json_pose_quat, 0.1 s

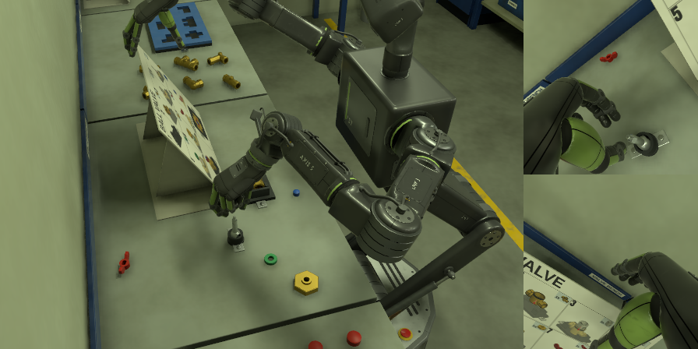R 559 -186 334, 0 0 -100, 100 0 0, 96, tips 15 -12 123, 21 106 124, 4 106 125, -13 107 122, -28 104 102. L 468 167 112, 0 0 -100, -100 -6 0, 26, tips 15 -27 124, 23 -68 126, 7 -67 125, -10 -40 66, -22 -39 59. Base. Camera 630 980 928, -20 -73 -66, -96 28 -1
{"right": {"position": [0.559, -0.186, 0.334], "rotation": [0.001, -0.707, -0.707, 0.001], "gripper": 0.096, "thumb": [0.015, -0.012, 0.123], "index": [0.021, 0.106, 0.124], "middle": [0.004, 0.106, 0.125], "ring": [-0.013, 0.107, 0.122], "little": [-0.028, 0.104, 0.102]}, "left": {"position": [0.468, 0.167, 0.112], "rotation": [0.000, 0.728, -0.685, 0.002], "gripper": 0.026, "thumb": [0.015, -0.027, 0.124], "index": [0.023, -0.068, 0.126], "middle": [0.007, -0.067, 0.125], "ring": [-0.010, -0.040, 0.066], "little": [-0.022, -0.039, 0.059]}, "base": [0.000, 0.000, 0.000]}

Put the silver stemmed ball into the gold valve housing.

{"right": {"position": [0.560, -0.186, 0.334]}, "left": {"position": [0.466, 0.163, 0.093], "thumb": [0.015, -0.026, 0.124], "index": [0.023, -0.067, 0.126], "ring": [-0.010, -0.040, 0.067], "little": [-0.021, -0.039, 0.059]}}
